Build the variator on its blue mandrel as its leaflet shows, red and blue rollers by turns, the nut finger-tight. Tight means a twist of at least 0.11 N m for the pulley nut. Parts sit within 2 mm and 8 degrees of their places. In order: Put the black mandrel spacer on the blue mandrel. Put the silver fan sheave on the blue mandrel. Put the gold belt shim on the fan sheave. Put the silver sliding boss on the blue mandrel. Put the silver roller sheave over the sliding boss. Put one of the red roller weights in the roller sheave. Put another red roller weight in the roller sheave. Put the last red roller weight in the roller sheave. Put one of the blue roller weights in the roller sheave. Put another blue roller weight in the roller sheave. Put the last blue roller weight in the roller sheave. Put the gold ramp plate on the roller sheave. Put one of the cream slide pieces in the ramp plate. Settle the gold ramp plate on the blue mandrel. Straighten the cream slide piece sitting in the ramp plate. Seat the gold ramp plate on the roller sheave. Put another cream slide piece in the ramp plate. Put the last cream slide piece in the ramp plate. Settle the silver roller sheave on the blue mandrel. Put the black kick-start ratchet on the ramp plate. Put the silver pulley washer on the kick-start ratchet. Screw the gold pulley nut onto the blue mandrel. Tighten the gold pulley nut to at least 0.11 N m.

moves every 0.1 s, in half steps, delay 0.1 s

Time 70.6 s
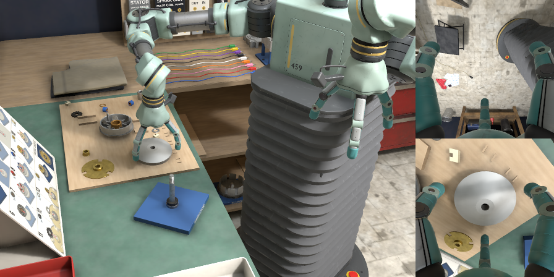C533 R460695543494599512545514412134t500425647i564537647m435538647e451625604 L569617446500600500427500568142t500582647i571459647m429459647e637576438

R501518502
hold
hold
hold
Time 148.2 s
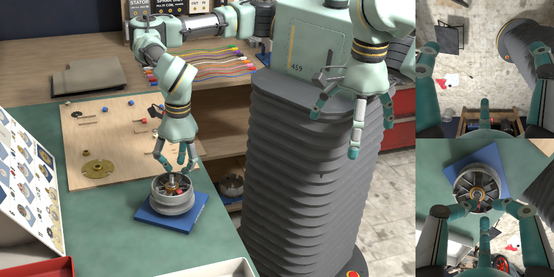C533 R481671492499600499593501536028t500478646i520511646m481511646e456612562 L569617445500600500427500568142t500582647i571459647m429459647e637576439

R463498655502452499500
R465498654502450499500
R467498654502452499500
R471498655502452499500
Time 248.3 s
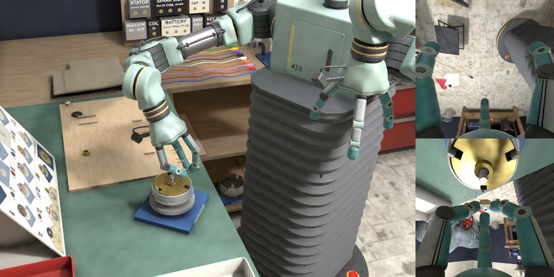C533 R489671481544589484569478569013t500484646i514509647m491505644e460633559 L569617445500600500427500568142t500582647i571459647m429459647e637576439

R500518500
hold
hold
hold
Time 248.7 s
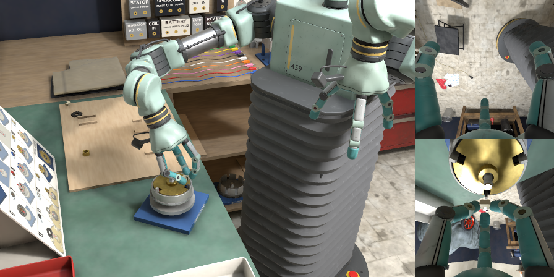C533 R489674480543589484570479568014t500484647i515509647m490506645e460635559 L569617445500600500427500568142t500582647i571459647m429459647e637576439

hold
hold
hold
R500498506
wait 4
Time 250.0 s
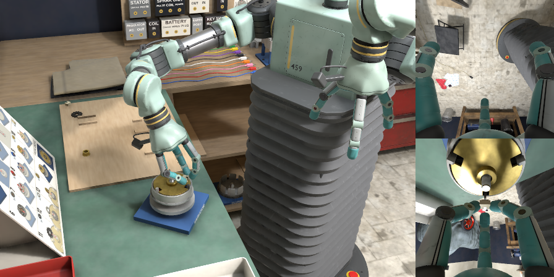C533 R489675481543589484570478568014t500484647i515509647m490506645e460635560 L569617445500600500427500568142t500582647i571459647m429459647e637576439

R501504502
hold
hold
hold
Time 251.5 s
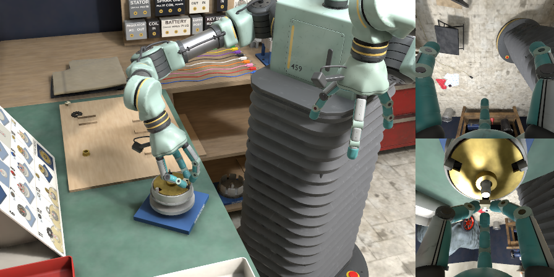C533 R489677481543589484570478568014t500484647i515509647m490506645e460637560 L569617445500600500427500568142t500582647i571459647m429459647e637576439

R501502502
R501500502
hold
hold
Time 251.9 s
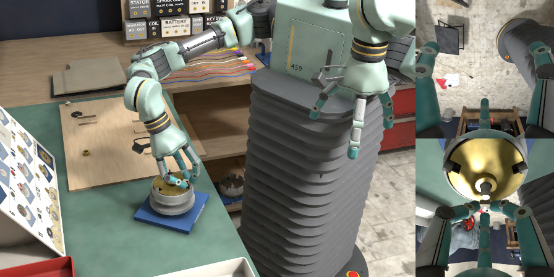C533 R489678481543589484570478568014t500484647i515509647m490506645e460637560 L569617445500600500427500568142t500582647i571459647m429459647e637576439

R501498502499502496500
R501500502497502490500
R499500504496502485500
R499502504494500485500
R501502504495500489500
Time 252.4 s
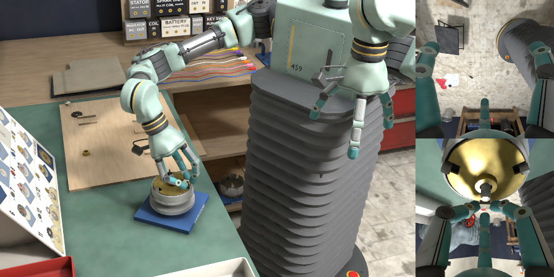C533 R489678481549585482569474568014t500484647i515509647m490506645e461639561 L569617445500600500427500568142t500582647i571459647m429459647e637576439

R501502504
hold
hold
hold
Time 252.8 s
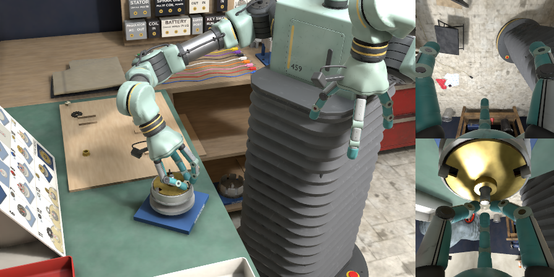C533 R489679481551584481568473568014t500484647i515509646m490506645e461640562 L569617445500600500427500568142t500582647i571459647m429459647e637576439

Rt500503499i498497499
Rt500501500i499499500
Rt500499500i501500500
R503498503t500498500i501501500m498501500
R503498505
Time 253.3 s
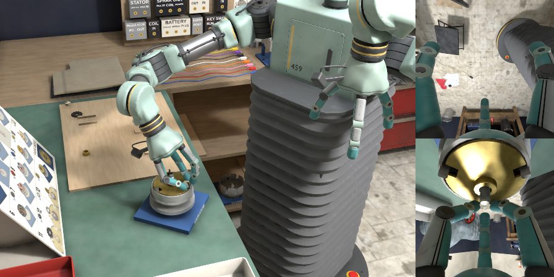C533 R489679481551584481568473568016t500482647i515510647m490506645e461640562 L569617445500600500427500568142t500582647i571459647m429459647e637576439

hold
hold
R500496500
R497496497
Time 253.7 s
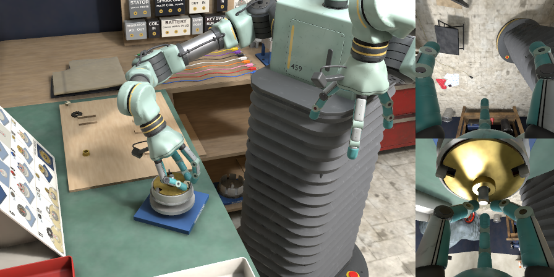C533 R489679481551584481568473568018t500481647i516510647m488507645e461640562 L569617445500600500427500568142t500582647i571459647m429459647e637576439

R498496494
R499498498m499501501
R501498502i500499500
R502496506t500498500i502500500m497502501
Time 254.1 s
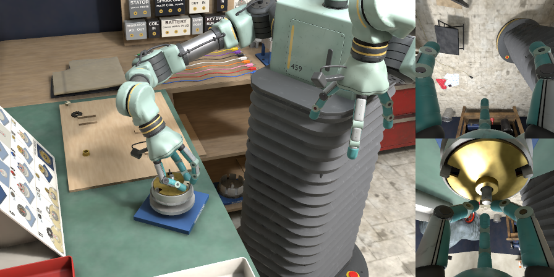C533 R489679480551584481568473568019t500481647i516510647m488507645e461640561 L569617445500600500427500568142t500582647i571459647m429459647e637576439

R502494506m498501500
R502490506
R501490504503500503500m498501501
R499488504505500511500m497501501
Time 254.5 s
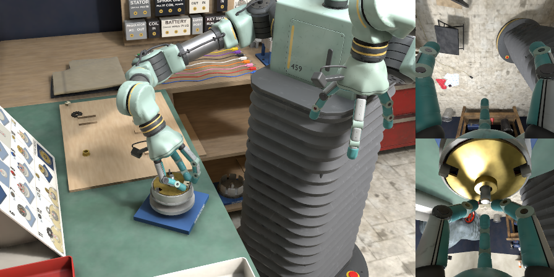C533 R489678481551584481568473568022t500479647i518510647m486508645e461639562 L569617445500600500427500568142t500582647i571459647m429459647e637576439

R497486503509500525500
R495482503512500538500m498501501
R495482503516500545500
R495480505517500547500
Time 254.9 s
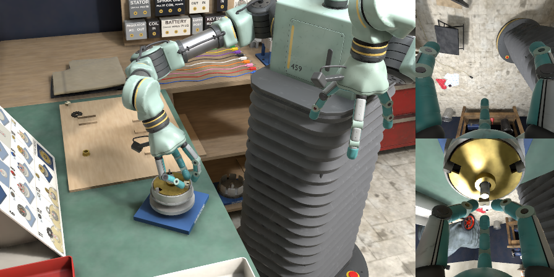C533 R488676481538591486572480567025t500479647i518510647m483510647e460632558 L569617445500600500427500568142t500582647i571459647m429459647e637576439

R495484505514500538500
R495488505509500527500
R497494503506500515500
R499496502
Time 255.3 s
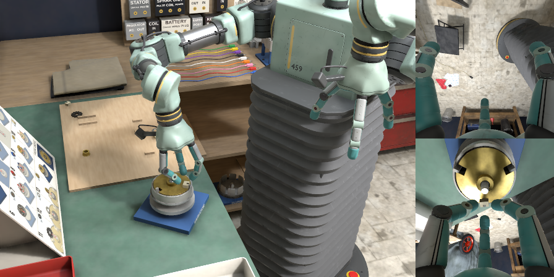C533 R486674482518598494575490566025t500479647i518510647m483510647e461625554 L569617445500600500427500568142t500582647i571459647m429459647e637576439

hold
hold
hold
R501484504
R501474504500506500500
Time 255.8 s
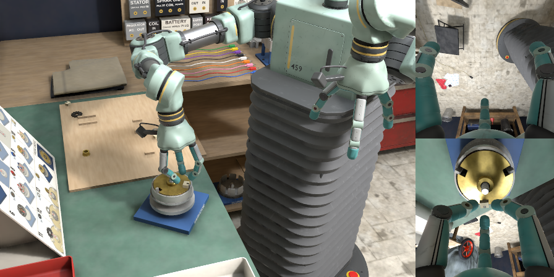C533 R486674482516599495575491565025t500479647i518510647m483510647e461625553 L569617445500600500427500568142t500582647i571459647m429459647e637576439

R495472505504524501500
R489482507509546504500t500497500i503502500m497502500
R482490509513574509500t500493500i506503500m493504500
R478494512516598512500m494504500e506506490
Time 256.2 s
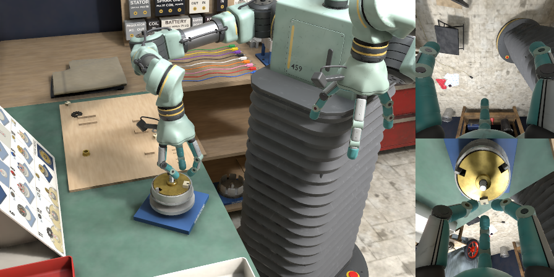C533 R485671483514599495585490552028t500478647i519511647m482511647e461623553 L569617445500600500427500568142t500582647i571459647m429459647e637576439

R474496513516612514500e506512492
R474500513514612515500
R480504511509594512500
R486510508507570511500
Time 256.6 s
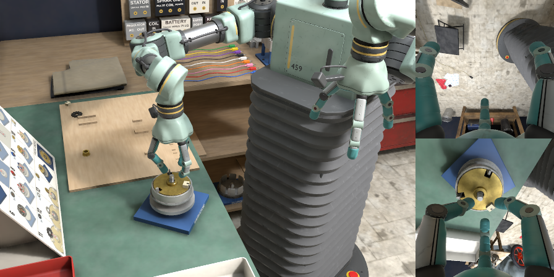C533 R480671484504600499600496492039t500472647i524513647m476514647e461624552 L569617445500600500427500568142t500582647i571459647m429459647e637576439

R491514506504542507500e502504499
R495516503501520504500e501500498
R499512502e500498500
hold
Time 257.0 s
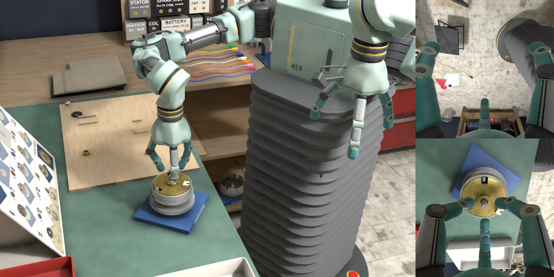C533 R479673485500600500595500468039t500472647i524513647m476514647e461625552 L569617445500600500427500568142t500582647i571459647m429459647e637575439

hold
R501498504
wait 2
R501504504
R501510504
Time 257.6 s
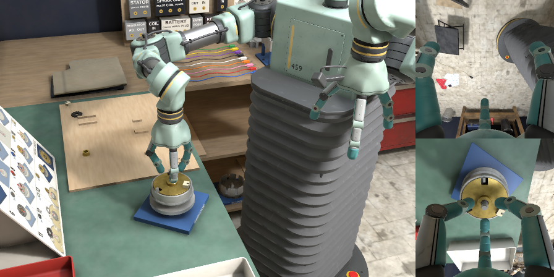C533 R479674485500600500595500468039t500472647i524513647m476514647e461625553 L569617445500600500427500568142t500582647i571459647m429459647e637575439

R501522504
R499530502
R499530502
R501524502
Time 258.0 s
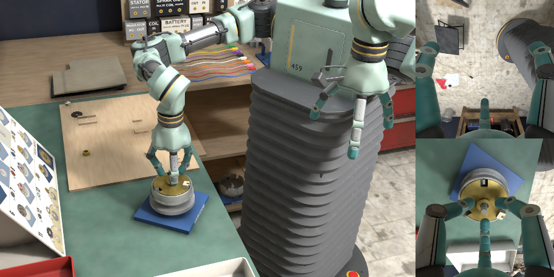C533 R479678485500600500595500468039t500472647i524513647m476514647e462628553 L569617445500600500427500568142t500582647i571459647m429459647e637575439

hold
hold
R501502504
R501502504500502500500i500501500
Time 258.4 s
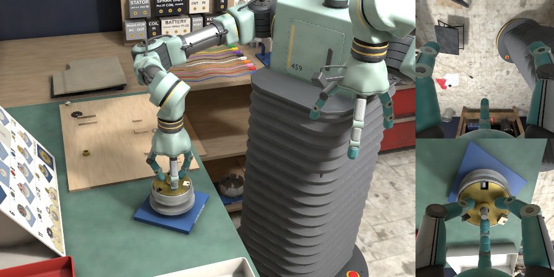C533 R479680485500600500595500468039t500472647i524513647m476514647e462629553 L569617445500600500427500568142t500582647i571459647m429459647e637575439

hold
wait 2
R499498504
R499490504m499500500
R501476502
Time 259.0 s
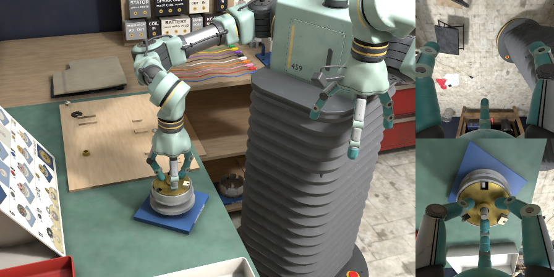C533 R479680485500600500594500467039t500472647i524513647m476514647e462629553 L569617445500600500427500568142t500582647i571459647m429459647e637575439

R501462502
R501452502
R501450504
R501460504m501500500
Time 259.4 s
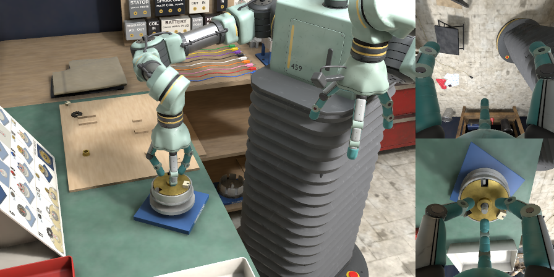C533 R479675485500600500594500467039t500472647i523514647m476514647e461624553 L569617445500600500427500568142t500582647i571459647m429459647e637575439

R501470502
hold
hold
hold
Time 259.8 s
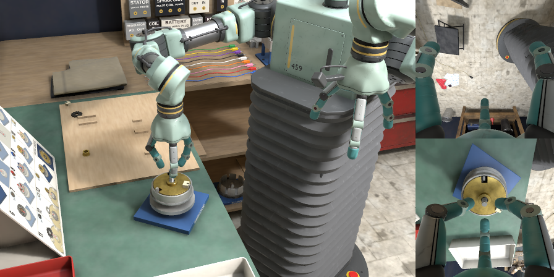C533 R479670485500600500594500467039t500472647i523514647m476514647e461622552 L569617445500600500427500568142t500582647i571459647m429459647e637575439

hold
R503498503499488498500
R506498500497472497500t500505500i496498500m504498500
R514498498494442491500t500503499i497498499m504498499
R521498494491414488500t500506498i493496497m507496497
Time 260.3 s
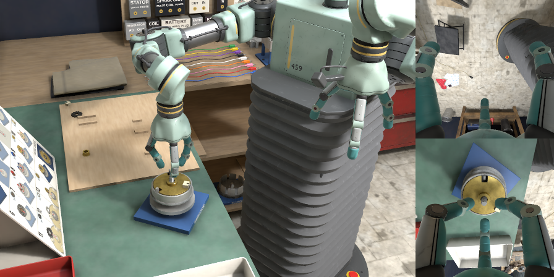C533 R479670485501600500597499476035t500474647i522513647m478513647e461621553 L569617445500600500427500568142t500582647i571459647m429459647e637575439

R527498493488390485500t500501500i499499500m501499500
R527498493484382486500t500504499i496497499m504497499
R525504493482392488500t500500501i501500502m499501502
R521510494483412490500t500502500i498499500m502499500
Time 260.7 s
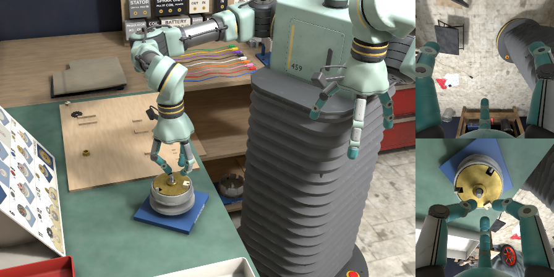C533 R484670483511599496593491536026t500478646i518511646m482510646e460620553 L569617445500600500427500568142t500582647i571459647m429459647e637575439

R514518496488444493500t500499501i501501501m498501501
R506522500495470495500e504526499
R503518503e503518497
Re503514497
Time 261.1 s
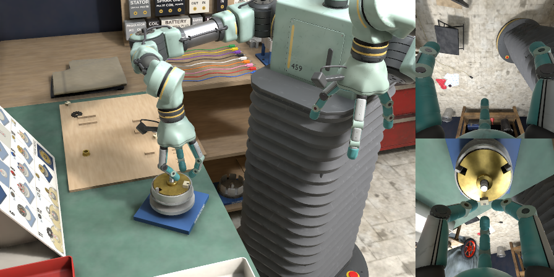C533 R486674482517598494576491565028t500478647i519511646m481511646e460623554 L569617445500600500427500568142t500582647i571459647m429459647e637576439

hold
Ri501500500
hold
hold
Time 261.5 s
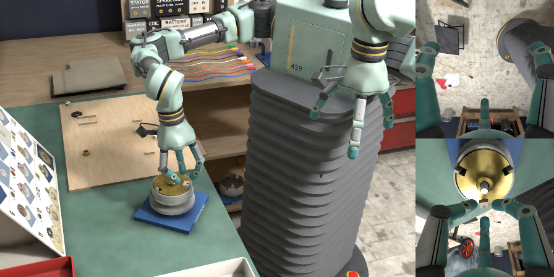C533 R486674482517598495575491565028t500478647i519511646m481511647e460624554 L569617445500600500427500568142t500582647i571459647m429459647e637576439

R501484502
R499474502501506502500
R495472503503524503500
R489480507508546506500t500496500i503502500m496502500
R482490511513576509500t500495500i504503500m496503500
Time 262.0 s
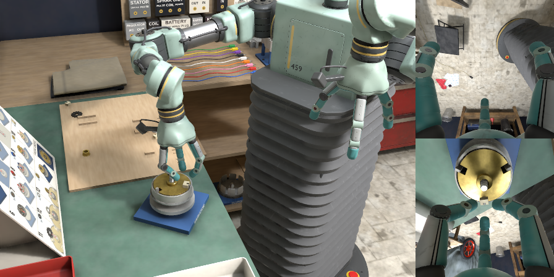C533 R486671482515599494580491560029t500478647i520511646m481511647e460622554 L569617445500600500427500568142t500582647i571459647m429459647e637576439

R476494513518598512500
R474498513516612512500
R474498511514612515500t500499500
R478504510509596512500m499500500
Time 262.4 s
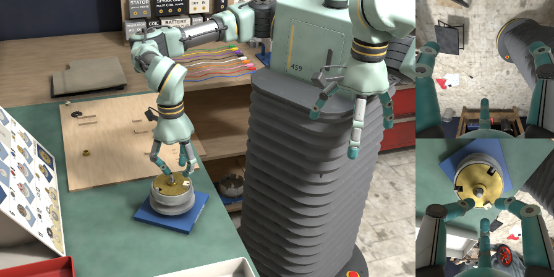C533 R482671484507600497600494507038t500473647i523514647m477514647e461621553 L569617445500600500427500568142t500582647i571459647m429459647e637576439

R484508509507572511500
R491516506503542505500
R497518505501520504500
hold
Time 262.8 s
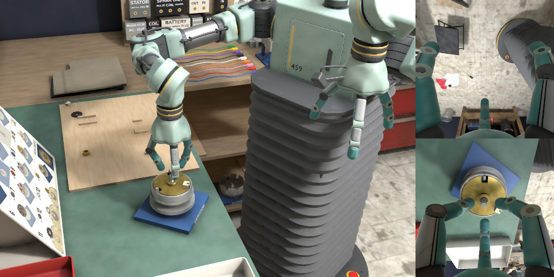C533 R479673485501600500595499468039t500473647i524514647m476514647e461623553 L569617445500600500427500568142t500582647i571459647m429459647e637576439

hold
hold
hold
R499504504
R499512504500498500500
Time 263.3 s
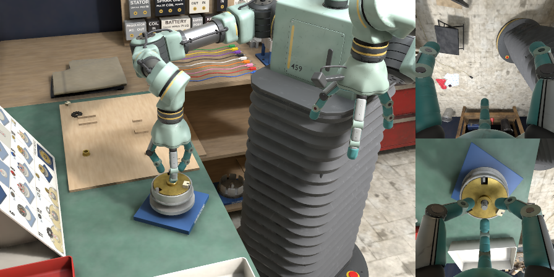C533 R479674485500600500594500467039t500473647i524514647m476514647e461624553 L569617445500600500427500568142t500582647i571459647m429459647e637576439

R499524504
R501530504
R501530502
R501522502
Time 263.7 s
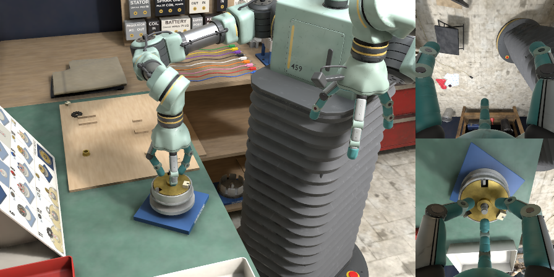C533 R479678485500600500594500467039t500473647i524514647m476514647e461627553 L569617445500600500427500568142t500582647i571459647m429459647e637576439

R501512502
hold
hold
R499502502500502500500
